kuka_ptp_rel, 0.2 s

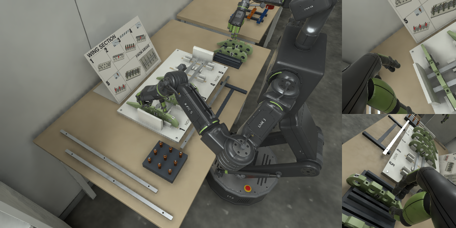R joints 80 93 -77 106 130 -80 -75, 329 -374 126, 0 6 -100, 9 99 6, 22, tips 15 28 125, 24 66 126, 7 65 126, -10 40 66, -21 39 60. L joints 92 78 -78 109 75 -71 33, 487 376 183, 1 0 -100, -100 0 -1, 94, tips 15 8 124, 24 -101 125, 7 -101 125, -10 -40 66, -21 -39 60. Torso joints 380. Base. Camera 162 886 884, 27 -56 -78, -90 -43 0

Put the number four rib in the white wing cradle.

R: PTP_REL {A1 -1.55, A2 3.48, A3 -0.87, A4 -3.22, A5 1.08, A6 -2.06, A7 -6.94}
R: GRIP(22.1)
L: PTP_REL {A1 -0.02, A2 -0.03, A3 -0.01, A4 -0.05, A5 0.00, A6 0.01, A7 -0.02}
L: GRIP(93.5)
